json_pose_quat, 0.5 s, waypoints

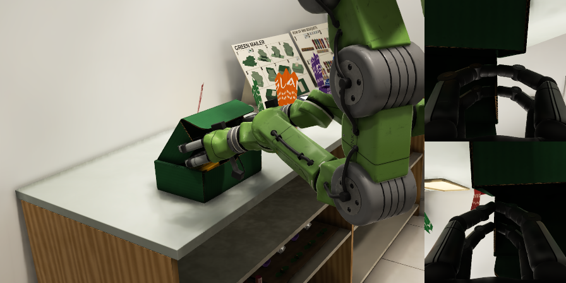R 489 -123 922, 94 -9 -33, 10 99 1, 0, tips 19 -4 146, 18 5 147, -18 5 145, -18 -8 146. L 510 87 915, 94 1 -34, -1 100 -1, 0, tips 19 7 129, 18 -3 129, -18 -5 130, -18 10 130. Base. Camera -214 907 1297, 59 -75 -31, -80 -60 -7
{"right": {"position": [0.489, -0.123, 0.922], "rotation": [0.576, 0.043, 0.816, -0.027], "gripper": 0.000, "thumb": [0.019, -0.004, 0.146], "index": [0.018, 0.005, 0.147], "middle": [-0.018, 0.005, 0.145], "ring": [-0.018, -0.008, 0.146]}, "left": {"position": [0.510, 0.087, 0.915], "rotation": [0.574, -0.009, 0.819, -0.002], "gripper": 0.000, "thumb": [0.019, 0.007, 0.129], "index": [0.018, -0.003, 0.129], "middle": [-0.018, -0.005, 0.130], "ring": [-0.018, 0.010, 0.130]}, "base": [0.000, 0.000, 0.000]}

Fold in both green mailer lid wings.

{"right": {"position": [0.489, -0.123, 0.919], "rotation": [0.574, 0.041, 0.817, -0.028], "thumb": [0.019, 0.012, 0.137], "index": [0.018, -0.020, 0.131], "middle": [-0.018, -0.015, 0.133], "ring": [-0.018, 0.016, 0.133]}, "left": {"position": [0.511, 0.085, 0.915], "rotation": [0.574, -0.003, 0.819, 0.001], "gripper": 0.052, "thumb": [0.019, 0.034, 0.134], "index": [0.018, -0.034, 0.134], "middle": [-0.018, -0.035, 0.134], "ring": [-0.018, 0.039, 0.133]}}
